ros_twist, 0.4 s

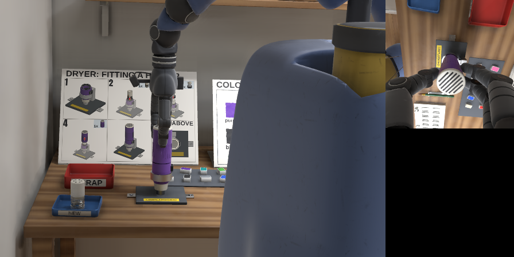R 668 130 166, 0 0 -100, 97 -23 0, 41, tips 0 -32 176, 15 31 178, -15 32 178. Camera -844 617 584, 91 -34 -24, -34 -94 4

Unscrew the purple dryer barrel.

twist: {linear: {x: 0.000, y: 0.004, z: 0.003}, angular: {x: 0.00, y: -0.01, z: -0.60}}
gripper: {position: 0.059}
thumb: {thumb_x: 0.000, thumb_y: -0.021, thumb_z: 0.001}
index: {index_x: 0.000, index_y: 0.030, index_z: 0.001}
middle: {middle_x: 0.000, middle_y: 0.025, middle_z: 0.001}
